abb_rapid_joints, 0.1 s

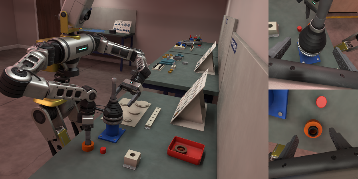R joints 79 70 -109 131 -113 71 35, 296 -259 66, 0 0 -100, 50 -87 0, 80. L joints 72 31 -86 98 -59 53 -63, 368 -58 181, -31 -76 -57, -93 38 0, 110. Torso joints 411. Base. Camera 745 -1009 632, -29 89 -35, 94 33 7
T_ROB_R: MoveAbsJ [78.8,70.0,-108.5,130.7,-112.8,71.2,35.2], vmax, fine, tool0;
T_ROB_R: g_MoveTo 79.8;
T_ROB_L: MoveAbsJ [71.7,30.7,-85.9,97.9,-59.4,52.5,-63.1], vmax, fine, tool0;
T_ROB_L: g_MoveTo 109.6;
Set_torso [410.9];
Set_base [0.0,0.0,0.0];

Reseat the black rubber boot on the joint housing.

T_ROB_R: MoveAbsJ [78.8,70.0,-108.5,130.8,-112.9,71.2,35.2], vmax, fine, tool0;
T_ROB_L: MoveAbsJ [71.0,29.4,-86.6,97.4,-60.5,51.3,-62.8], vmax, fine, tool0;
